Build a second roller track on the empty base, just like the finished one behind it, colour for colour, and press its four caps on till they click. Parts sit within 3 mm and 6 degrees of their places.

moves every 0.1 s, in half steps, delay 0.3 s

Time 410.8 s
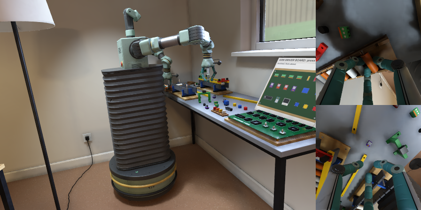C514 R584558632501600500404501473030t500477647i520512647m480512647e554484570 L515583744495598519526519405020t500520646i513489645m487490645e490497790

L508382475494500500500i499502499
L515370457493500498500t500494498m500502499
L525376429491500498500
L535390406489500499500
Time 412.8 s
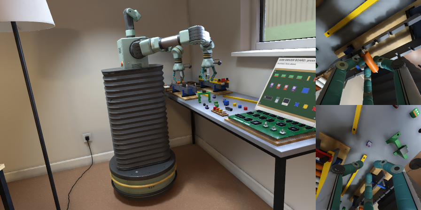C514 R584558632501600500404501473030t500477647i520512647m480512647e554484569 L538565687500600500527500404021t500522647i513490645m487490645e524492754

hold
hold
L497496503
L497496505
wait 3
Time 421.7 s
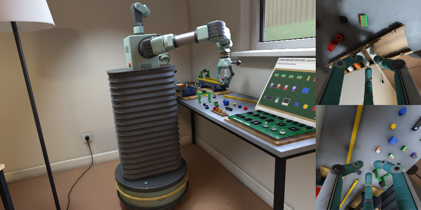C514 R603558596500600500404500473030t500477647i520512647m480512647e573484533 L512575753495598518526519405030t500523647i520489647m480489647e452495766

hold
hold
L499496496
L500496494
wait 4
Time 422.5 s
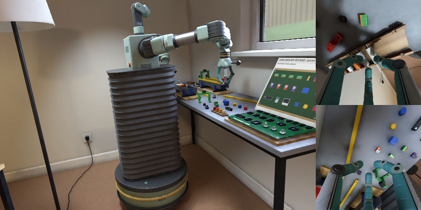C514 R603558596501600500404501473030t500477647i520512647m480512647e573484533 L512575753495598518526519405030t500523647i520489647m480489647e452495766

L501510496
L501524496499502498500
L501540496
L499544496
L499534498
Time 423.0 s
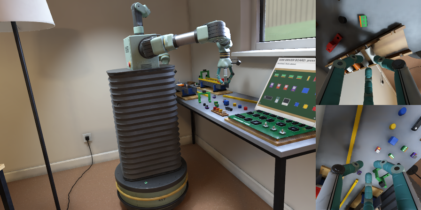C514 R603558596501600500404501473030t500477647i520512647m480512647e573484533 L512576753495598518526519405030t500523647i520489647m480489647e453495767

L499520498
hold
hold
hold
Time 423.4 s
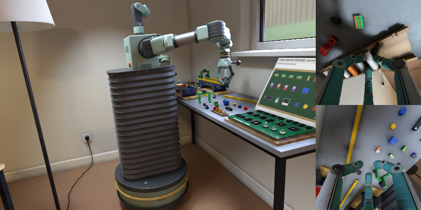C514 R603558596501600500404501473030t500477647i520512647m480512647e573484533 L512582752495598518525519405030t500523647i520489647m480489647e455496767

hold
hold
L499500498t500498499i497502499m503502499
L499502498t500494498i493505497m507504497
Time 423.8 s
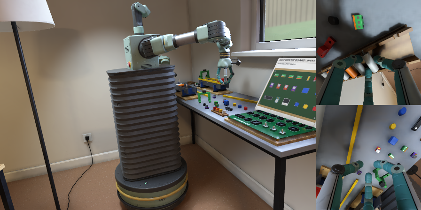C514 R603558596501600500404501473030t500477647i520512647m480512647e573484533 L512583752496598518526519405030t500523647i520488647m480489647e456496767

Lt500495498i494504497m506504497
L499502498
Lt500496498i496504498m504504498
Lt500495498i495505498m505505498
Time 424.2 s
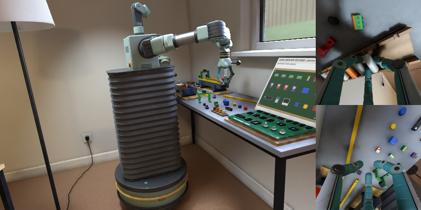C514 R603558596501600500404501473030t500477647i520512647m480512647e573484533 L512583752496598518526519405027t500522646i518489646m482489646e456496767

Lt500494498i495506497m506506497
Lt500493498i494507497m506507497
Lt500492497i493508496m507507496
hold
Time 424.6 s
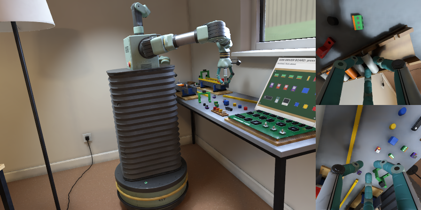C514 R603558596501600500404501473030t500477647i520512647m480512647e573484533 L512584752496598518526519405024t500521646i516489646m484489646e456496767

Li494508497m506508497
hold
L498496499t500493497i496507497m504507497
L498484499t500494498i497507498m503507498
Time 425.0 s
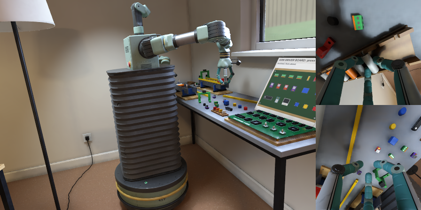C514 R603558596501600500404501473030t500477647i520512647m480512647e573484533 L512584752496598518526519405022t500520646i515489645m485489645e456496767

L499466498t500495498i498506498m502506498
L501438496499500498500t500495498i499505499m501505499
L503412489498500499500m500504499
L506392476i500504499
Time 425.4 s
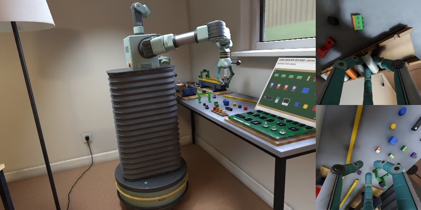C514 R603558596501600500404501473030t500477647i520512647m480512647e573484533 L512584752496598518525519405022t500521646i515490645m485490645e456496767

L513380457496500499500t500495498m499504499
L521384432494500500500
L530394411492500500500
L538412393492500500500i501504500m500503500
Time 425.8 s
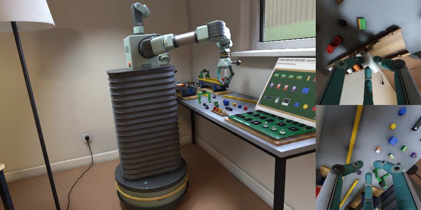C514 R603558596501600500404501473030t500477647i520512647m480512647e573484533 L513573751497598517526518405023t500522646i516490646m484490646e452495766

L544430379491500498500e610450494
L546448370491498498500
L549462365491498498500i500503499
L548474361491500498500
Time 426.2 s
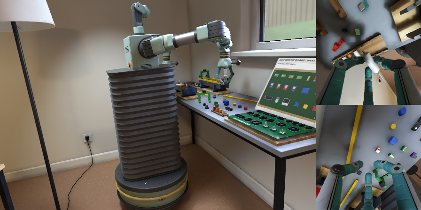C514 R603558596501600500404501473030t500477647i520512647m480512647e573484533 L517557740497599514526514404024t500522646i516490646m484491645e458490767

L549484359489500499500m499503499
L549494359489500497500
L549500359489500497500
L550512361489500497500
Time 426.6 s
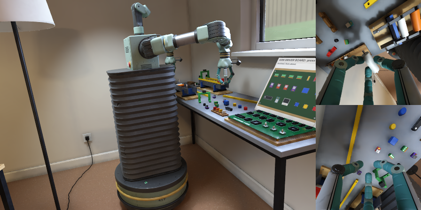C514 R603558596501600500404500473030t500477647i520512647m480512647e573484533 L525550720498599510526510404024t500522646i516490646m484491646e478483765

L549524363489500497500
R498498499 L545544372
L539562388493500498500
L528574418
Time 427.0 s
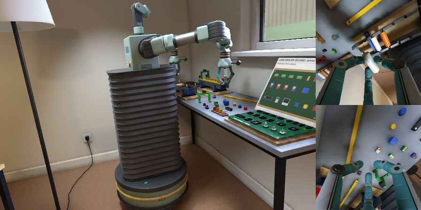C514 R603558596501600500404500473030t500477647i520512647m480512647e573484533 L533550699499600505526505404024t500522646i516490645m484491645e500482757

L516574450496500499500
L506554476
hold
hold
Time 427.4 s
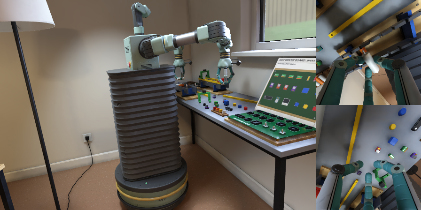C514 R603558595501600500404501473030t500477647i520512647m480512647e573484533 L540558681500600502526502404024t500522646i516490645m484491645e518488746

L498502499
L498500499499500498500
hold
L498498501
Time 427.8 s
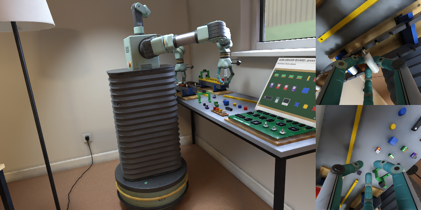C514 R603558596501600500404501473030t500477647i520512647m480512647e573484533 L541565678500600500526500404024t500522646i516490645m484491645e521494744

hold
L499504504499498502500
L501512504499498504500
L501516504
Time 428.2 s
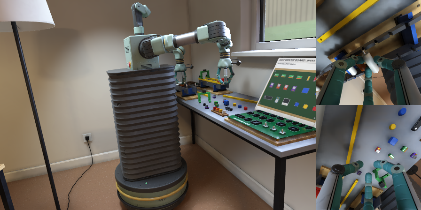C514 R603558595501600500404501473030t500477647i520512647m480512647e573484533 L541565678501600500527500404024t500522646i516490645m484491645e521494744

L501518502499500502500
L499516502
L498516501
hold
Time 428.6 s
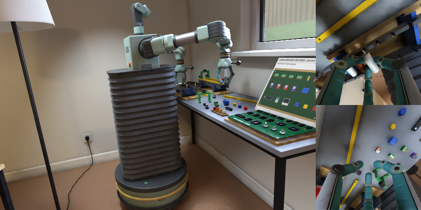C514 R603558596501600500404501473030t500477647i520512647m480512647e573484533 L541567679499600500527500404024t500522646i516490645m484491645e521495744

hold
L498502501
hold
hold
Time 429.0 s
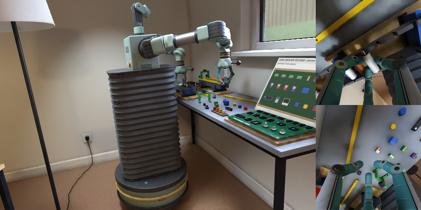C514 R603558596501600500404501473030t500477647i520512647m480512647e573484533 L541569679499600499527500404024t500522646i515491645m484491645e521497745

Lt500497499i501501500m500501500
Lt500499500i501500500m500499500
Lt500501500i502499500m498499500
Lt500503500i503499500m497499500
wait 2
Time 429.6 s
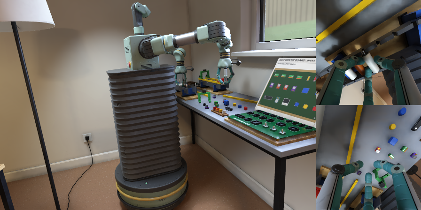C514 R603558595501600500404501473030t500477647i520512647m480512647e573484533 L541569679499600499527500404024t500523647i515490645m484490645e521497745

L498490501t500500499i504498502
L498472501t500499500i505498502m498499501
L496448507i505498502m497499501
L491426519502500499500m499500500
